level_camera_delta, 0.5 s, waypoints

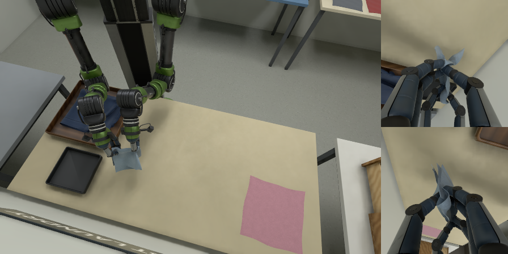R -303 832 315, 19 97 -14, -6 16 99, 0, tips 0 -7 146, 12 6 147, -12 9 147. L -220 824 336, -9 98 -17, 14 -16 -98, 0, tips 0 3 143, 12 -8 144, -12 -7 146. Base. Camera 1016, 3 88 47, 100 -3 0

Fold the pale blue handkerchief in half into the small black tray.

R402502464494521500500t500530481i500477488m500475487 L404501450493520501500t500477485i500513494m500522489 B500500500
